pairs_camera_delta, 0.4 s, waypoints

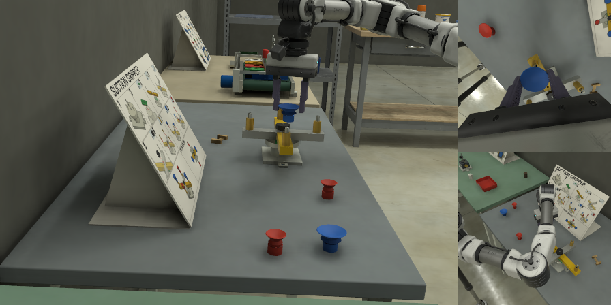R 140 -108 1248, -3 95 31, -96 -12 25, 49. Base. Camera 452, 3 -95 -31

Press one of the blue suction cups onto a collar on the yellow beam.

position x=+0 y=+8 z=+3 rotation rx=+0.5 ry=+0.1 rz=-0.1 grip=-10 | base forward=+1 left=+0 turn_left=+0.0
